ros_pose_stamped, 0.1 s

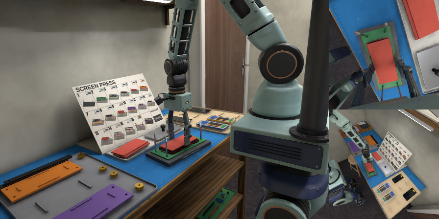R 374 11 56, 0 0 -100, 99 -13 0, 69. Base. Camera -136 732 430, 60 -75 -28, -79 -61 -5
pose: {position: {x: 0.3738, y: 0.0106, z: 0.0565}, orientation: {x: 0.751, y: 0.660, z: -0.002, w: 0.001}}
gripper: {position: 0.0688}
base: {forward: 0.0000, left: 0.0000, turn_left: 0.000}

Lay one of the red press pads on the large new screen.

pose: {position: {x: 0.3739, y: 0.0106, z: 0.0561}, orientation: {x: 0.751, y: 0.660, z: -0.002, w: 0.001}}
gripper: {position: 0.0830}
